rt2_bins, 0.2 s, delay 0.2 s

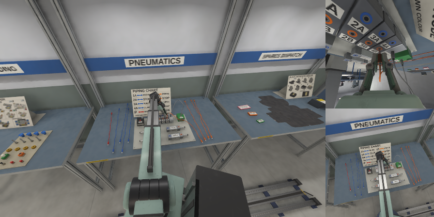R 156 -684 93, -56 14 -82, -25 -97 0, 10. Base. Camera -22 88 852, 20 -74 -65, -96 -27 0

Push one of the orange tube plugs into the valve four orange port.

0 128 128 126 128 128 128 255 128 128 128
